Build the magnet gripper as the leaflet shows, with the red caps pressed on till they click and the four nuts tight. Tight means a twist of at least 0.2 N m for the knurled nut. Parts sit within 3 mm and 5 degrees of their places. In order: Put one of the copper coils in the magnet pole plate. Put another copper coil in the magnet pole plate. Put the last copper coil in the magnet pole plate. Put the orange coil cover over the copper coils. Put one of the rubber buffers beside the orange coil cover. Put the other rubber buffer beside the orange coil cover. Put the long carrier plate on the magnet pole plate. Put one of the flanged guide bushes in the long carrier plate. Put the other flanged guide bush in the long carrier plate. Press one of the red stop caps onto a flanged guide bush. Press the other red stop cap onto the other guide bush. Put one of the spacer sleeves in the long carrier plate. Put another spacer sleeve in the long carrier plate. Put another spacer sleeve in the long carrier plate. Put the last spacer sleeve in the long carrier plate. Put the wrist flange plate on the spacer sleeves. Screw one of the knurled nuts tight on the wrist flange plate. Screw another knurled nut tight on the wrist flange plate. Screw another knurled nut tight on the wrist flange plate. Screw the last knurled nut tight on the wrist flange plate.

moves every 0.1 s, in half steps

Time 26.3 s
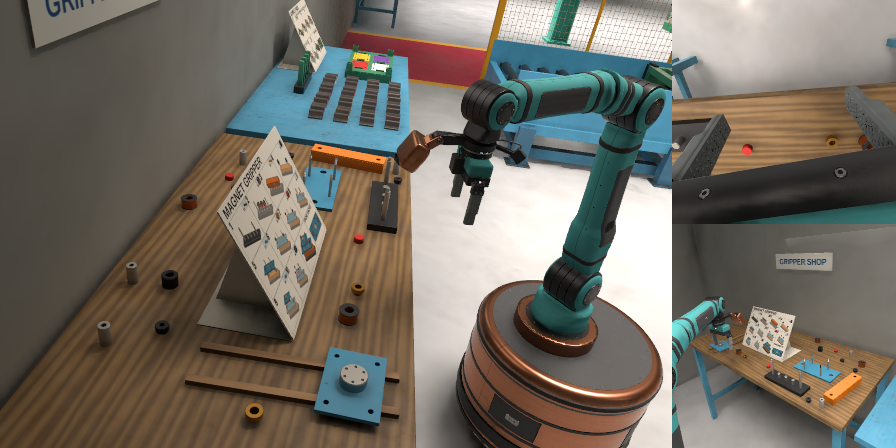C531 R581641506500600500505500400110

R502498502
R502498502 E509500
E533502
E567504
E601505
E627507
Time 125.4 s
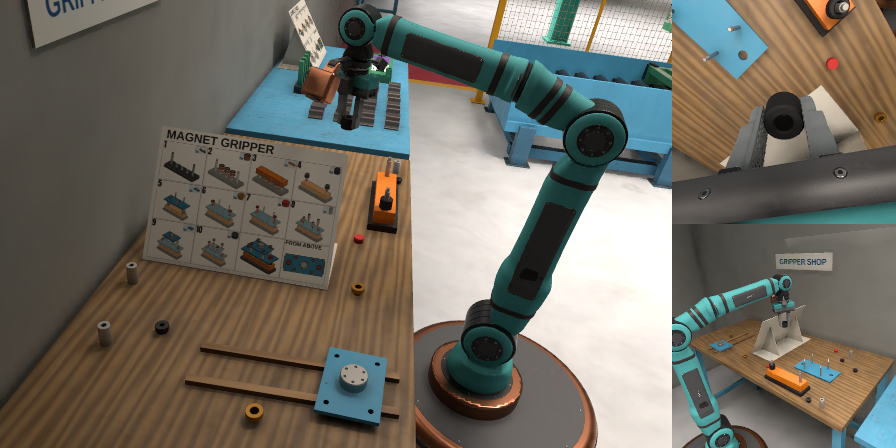C531 R519623565500600500582500442032

R586544615
R588544614
R588546614
R589546616
R586548615
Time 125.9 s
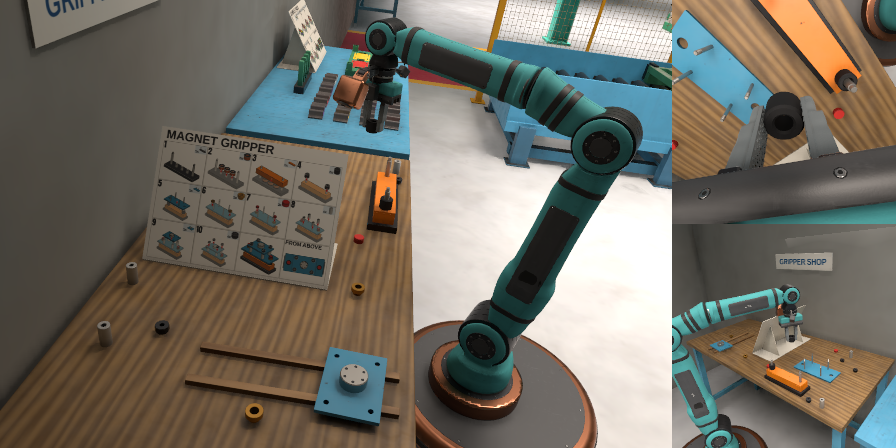C531 R536632589499600500582500442032

R586546615
R581546612
R575542599
R558540579
R537540550
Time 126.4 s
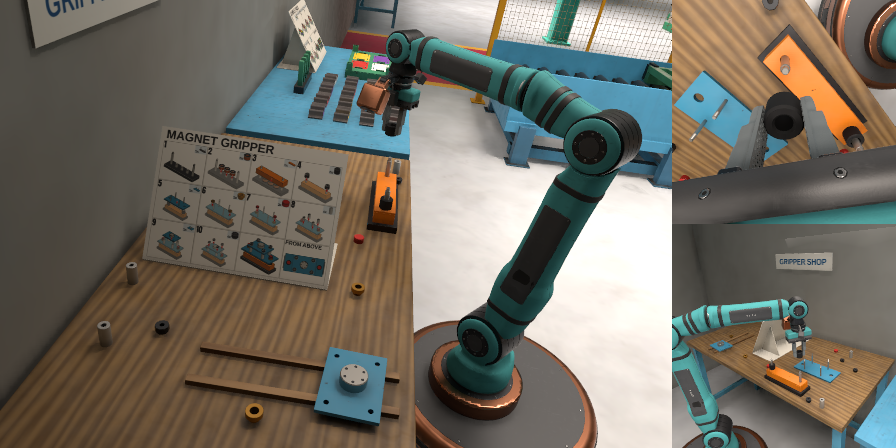C531 R551641609500600500582500442032

R520534528
hold
hold
hold
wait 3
R502498496
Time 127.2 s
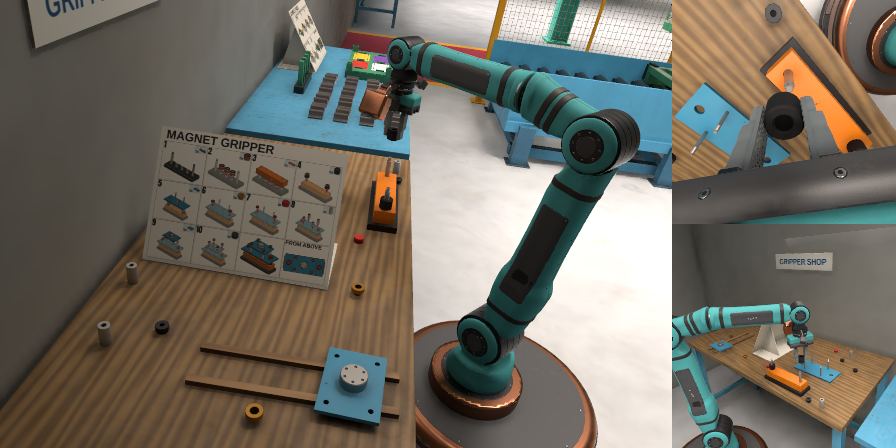C531 R552645611500600501582500442032

hold
hold
hold
hold
R504522495
R506544491
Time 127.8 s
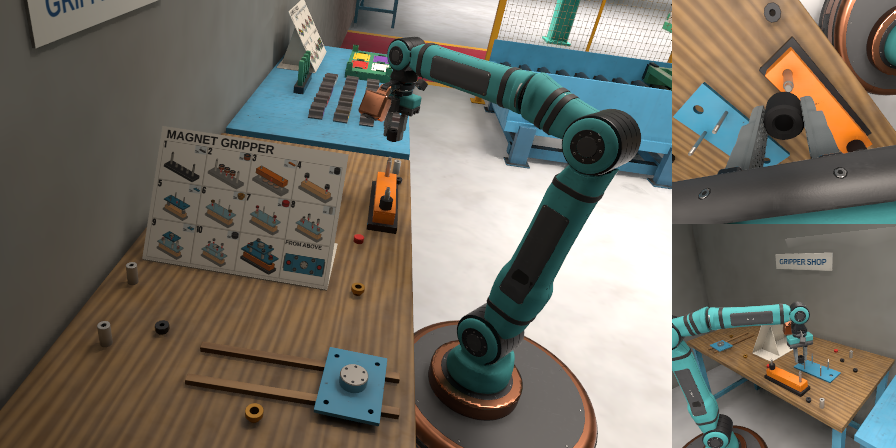C531 R552647611500600501582500442032

R505566489
R506568491
R504560495
R503546498
R502534499
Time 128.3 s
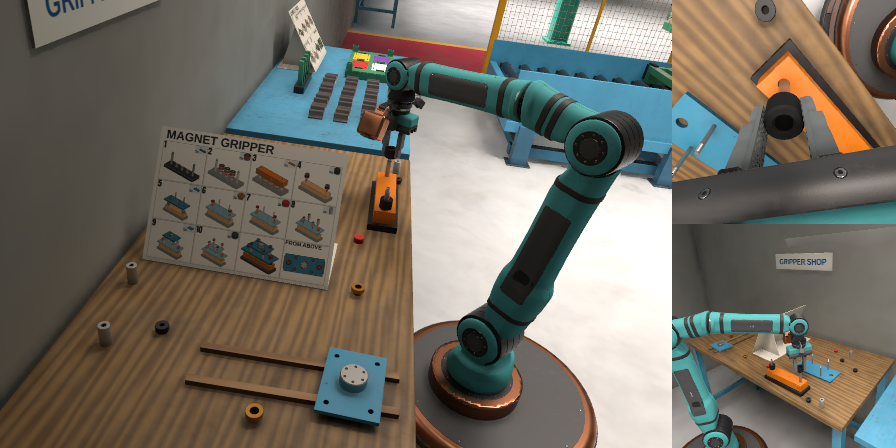C531 R553659610500600501582500442032

R502534499
R502544499
R502558499
R502564499
R502558499
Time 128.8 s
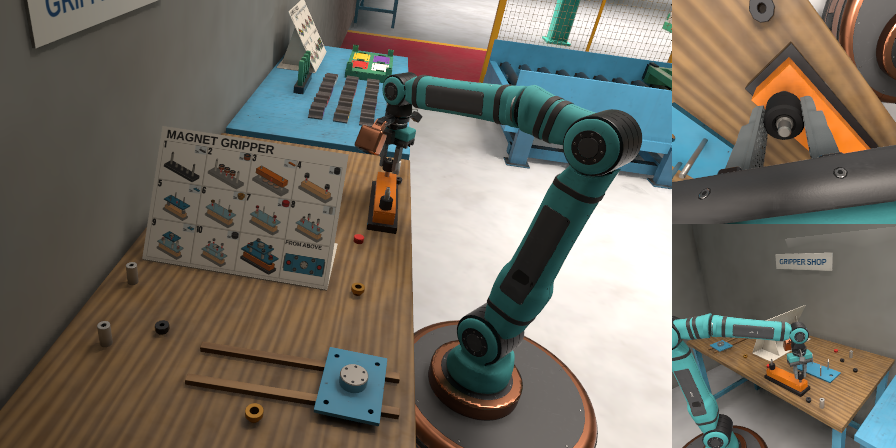C531 R553670610500600500582500442032

R503540498
hold
hold
hold
R502498499
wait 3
R502498499500500500540
R502498499500500500540
R502498499500500500540
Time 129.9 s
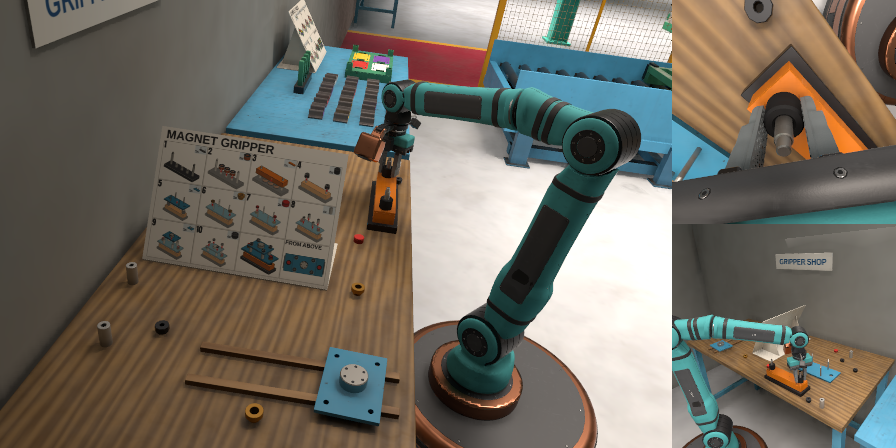C531 R553674610500600500582500442032

R502498499500500500540
R502498499500500500540
R502498499501500502524
hold
hold
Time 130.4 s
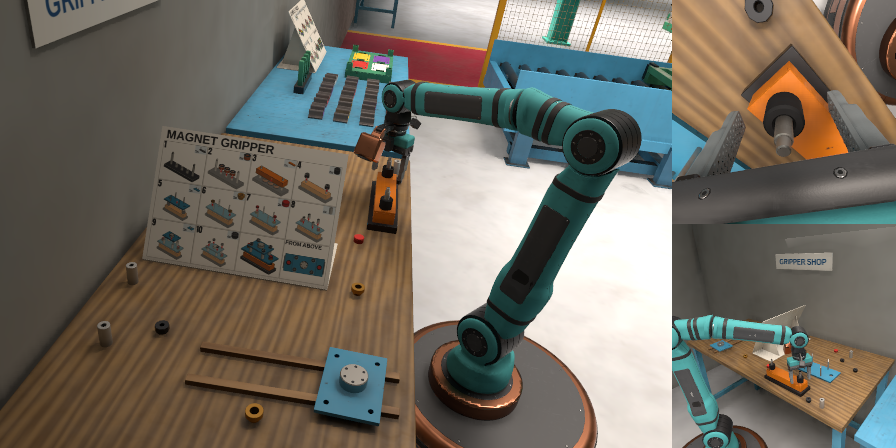C531 R553674609500600501582501442079

R502496499500500500500
R502480499
R502460499
R495450496500502500500
R487452492500506500500
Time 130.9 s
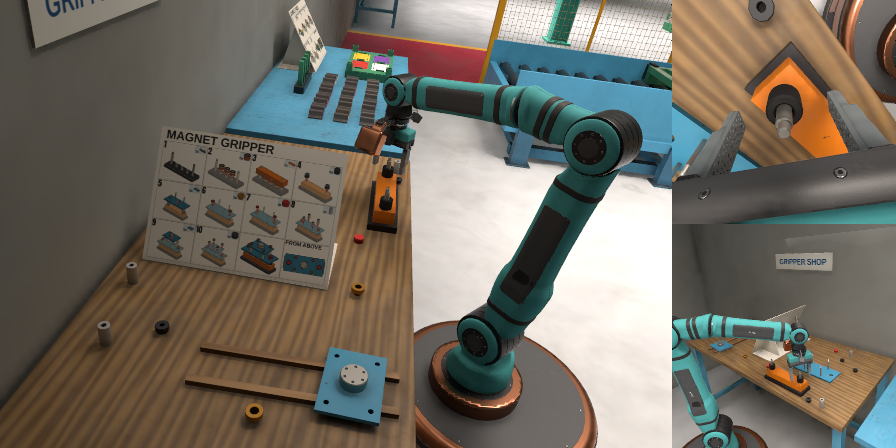C531 R552668609500600501581500442079

R461456486500514500500
R436456480500524500500
R408458477498530501500
R393462476498532501500
R382474482499532501500
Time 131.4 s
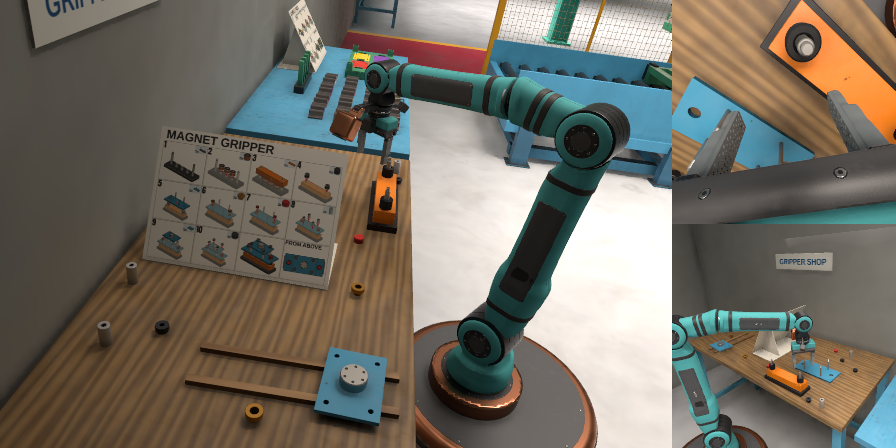C531 R537660606500600500570500429079

R380490489500530500500
R374502494500530500500
R372508496499528502500
R380508497500526503500
R396510497500522503500
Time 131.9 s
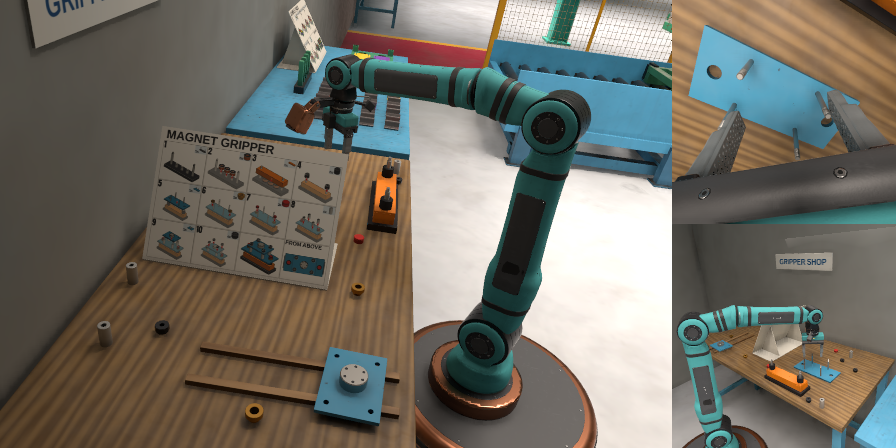C531 R511661605501600500554500416079

R427516497501516503500
R459524498
R482522499
hold
hold
